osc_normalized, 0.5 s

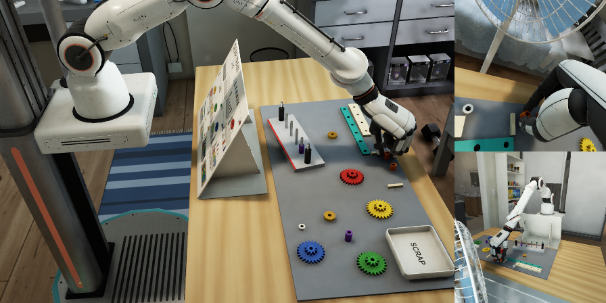R 852 -95 33, 0 0 -100, 90 -43 0, 1, tips 21 49 177, 23 81 179, 9 62 98, -14 57 87, -30 57 79. Base. Camera 427 -1044 842, -2 78 -63, 100 -3 -7

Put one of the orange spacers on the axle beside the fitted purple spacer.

[-0.240, 0.078, 0.196, -0.015, -0.007, -0.382, 1.00, 0.000, 0.000, 0.000, 0.000, 0.000, 0.000, 0.000, 0.009, -0.013, -0.005, 0.010, -0.017, -0.004, 0.006, -0.016, 0.000, 0.000, 0.000]
